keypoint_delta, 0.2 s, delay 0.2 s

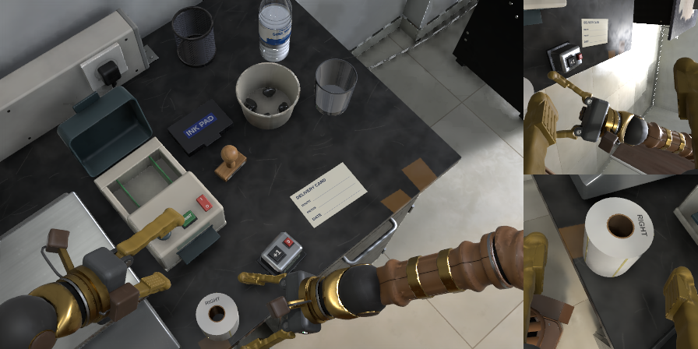R -20 941 183, -79 61 -4, -4 1 100, 100. L -130 754 229, 60 54 58, 23 -82 52, 100. Camera 1017, 0 91 41, 100 0 0

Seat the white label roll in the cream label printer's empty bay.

R451538497499500502500499502 L500500500499500500499500500
